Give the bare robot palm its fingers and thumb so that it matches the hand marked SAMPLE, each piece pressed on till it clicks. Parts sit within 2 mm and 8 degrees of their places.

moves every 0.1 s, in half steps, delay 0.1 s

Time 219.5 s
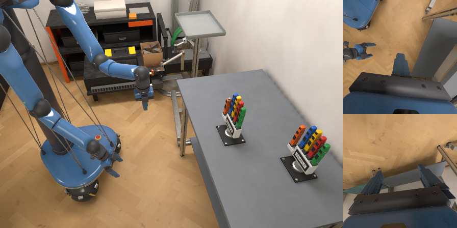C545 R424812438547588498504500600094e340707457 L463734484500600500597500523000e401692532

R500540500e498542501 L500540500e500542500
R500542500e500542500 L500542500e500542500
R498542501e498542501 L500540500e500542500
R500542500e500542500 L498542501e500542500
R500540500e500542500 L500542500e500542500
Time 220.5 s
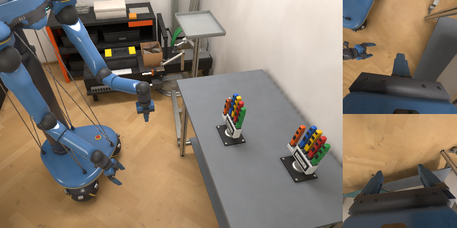C545 R423835438547588498504500600094e340730457 L463757484500600500597500523000e402716532

R500540500e500540500 L501540502e500540500
R500540500e502540499 L500540500e500540500
R500538500e498540501 L498538501e500540500
R500540500e500540500 L498540501e500540500
R500540500e500540500 L500542500e500540500
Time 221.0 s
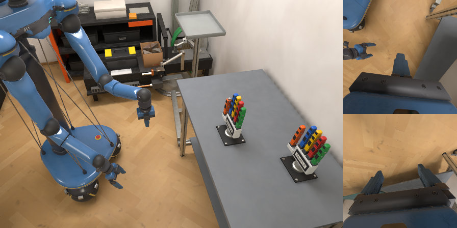C545 R423846438547588498504500600094e340742457 L463768484500600500597500523000e401727532

R500538500e498540501 L500538500e500540500
R500538500e498540501 L500538500e500540500
R500540500e500540500 L500538500e500540500
R500540500e500540500 L500540500e500540500
R500538500e498540501 L500540500e500540500
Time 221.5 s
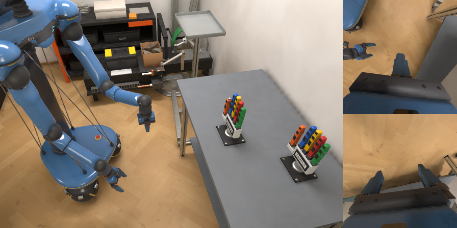C545 R423858438547588498504500600094e340753457 L463779484500600500597500523000e402738532

R500538500e498540501 L500540500e500540500
R500538500e498540501 L500538500e500540500
R500536500e496540501 L500534500e500540500
R500530500e490542503 L500528500e502540499
R500522500e490534503 L500522500e502532499
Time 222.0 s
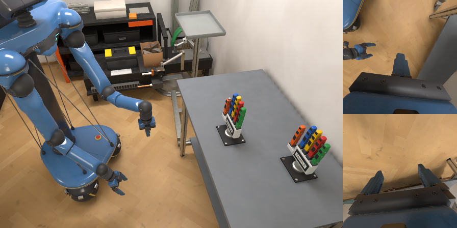C545 R423868438547588498504500600094e338764458 L463790484500600500597500523000e402749532

R498516501e496520501 L500516500e500520500
R498512501e502508499 L500510500e500510500
hold
hold
hold
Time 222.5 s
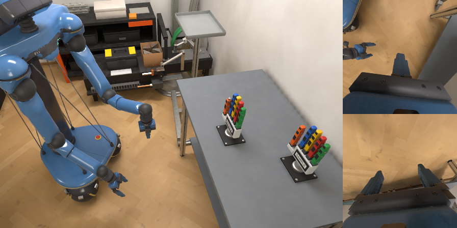C545 R423871438547588498504500600094e338767458 L463793484500600500597500523000e402752532

R500498500
R500494500e500494500 L500494500
R500486500e502486499 L500486500e500486500
R500480500e502478499 L500480500e500480500
R500474500e502472499 L498474501e498474501
R500466500e502466499 L498466501e498466501
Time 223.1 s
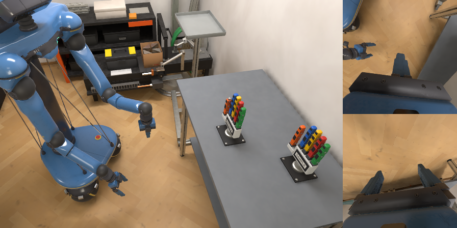C545 R423868438547588498504500600094e338763458 L463789484500600500597500523000e402748532

R500460500e500460500 L500460500e500460500
R498456501e496460501 L500456500e502458499
R500450500e490460503 L500450500e502458499
R500452500e494460502 L500452500e502458499
R500456500e498460501 L500456500e500458500
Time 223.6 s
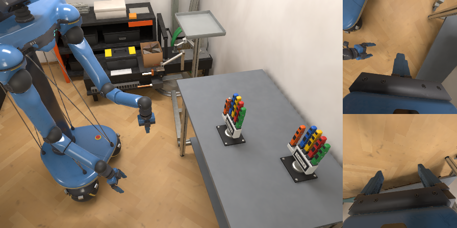C545 R423855438547588498504500600094e336752458 L463777484500600500597500523000e402736532

R500460500e500460500 L500460500e500460500
R502460499e500460500 L500460500e500460500
R500462500e502460499 L498464501e500462500
R500462500e500460500 L498462501e500460500
R500462500e502460499 L501462502e500460500
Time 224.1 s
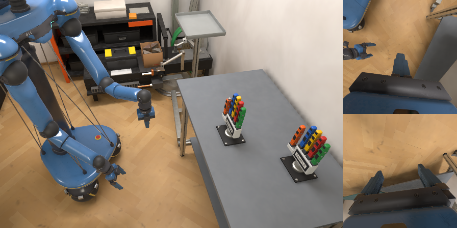C545 R423844438547588498504500600094e336741458 L463766484500600500597500523000e402725532

R500460500e500460500 L500460500e500460500
R500460500e500460500 L500460500e500460500
R500458500e498460501 L500458500e500460500
R500458500e500460500 L500458500e500460500
R500462500e502460499 L500462500e500460500
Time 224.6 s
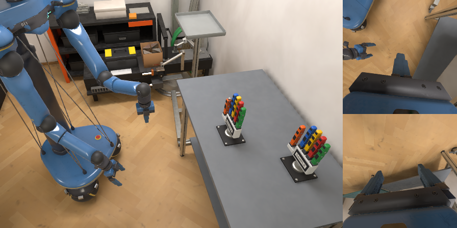C545 R423832438547588498504500600094e336730458 L463754484500600500597500523000e402714532

R500462500e502460499 L500462500e500460500
R500458500e498460501 L500458500e500460500
R500458500e498460501 L500458500e500460500
R500462500e500460500 L498460501e500460500
R500462500e502460499 L498462501e498462501
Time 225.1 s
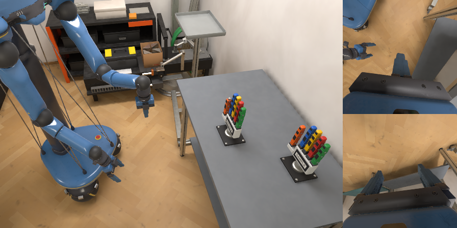C545 R423821438547588498504500600094e336718458 L463743484500600500597500523000e402703532

R501462502e502460499 L500464500e500460500
R500460500e500460500 L500460500e500460500
R500460500e500460500 L500460500e500460500
R500458500e498460501 L500458500e500460500
R500460500e500460500 L500460500e500460500
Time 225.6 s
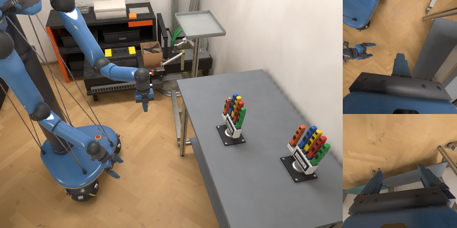C545 R423811438547588498504500600094e336707458 L463733484500600500597500523000e402692532

R498462501e500460500 L500460500e500460500
R500460500e500460500 L500460500e500460500
R500460500e500460500 L500460500e500460500
R500460500e500460500 L500460500e500460500
R500458500e500460500 L501458502e500460500
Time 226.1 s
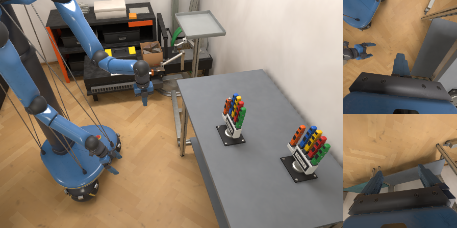C545 R423799438547588498504500600094e336696458 L463721484500600500597500523000e402681532

R500460500e500460500 L499460502e500460500
R500460500e500460500 L498460501e500460500
R500460500e500460500 L500462500e500460500
R500460500e500460500 L500460500e500460500
R500462500e502460499 L500462500e500460500
